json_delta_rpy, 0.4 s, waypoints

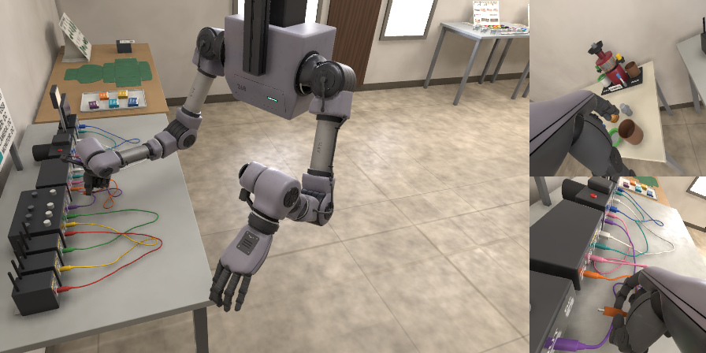R 463 -441 54, 36 4 -93, -70 -65 -30, 0, tips 15 39 108, 22 59 109, 5 46 62, -12 43 55, -28 40 50. L 521 322 263, 0 0 -100, -100 0 0, 96, tips 15 12 123, 26 -106 124, 5 -106 125, -16 -106 122, -40 -102 103. Base. Camera 906 663 897, -66 -49 -57, -63 77 6

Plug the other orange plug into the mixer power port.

{"right": {"position": {"x": 10.7, "y": -6.8, "z": -16.0}, "rotation": {"roll": 0.0, "pitch": -0.1, "yaw": 0.0}, "grip": 0.01, "thumb": {"thumb_x": 1.9, "thumb_y": 7.2, "thumb_z": -3.0}, "index": {"index_x": 0.0, "index_y": -7.0, "index_z": -3.9}, "middle": {"middle_x": 0.0, "middle_y": -0.9, "middle_z": -0.1}, "ring": {"ring_x": 0.1, "ring_y": 0.0, "ring_z": -0.1}, "little": {"little_x": 0.2, "little_y": 0.1, "little_z": -0.1}}, "left": {"position": {"x": 0.1, "y": -0.2, "z": -0.2}, "thumb": {"thumb_x": -0.1, "thumb_y": -0.1, "thumb_z": 0.0}, "index": {"index_x": 0.0, "index_y": 0.1, "index_z": 0.0}, "middle": {"middle_x": 0.0, "middle_y": 0.1, "middle_z": 0.0}, "little": {"little_x": 0.0, "little_y": 0.1, "little_z": 0.0}}, "base": {"forward": -0.1, "left": -0.1, "turn_left": 0.0}}
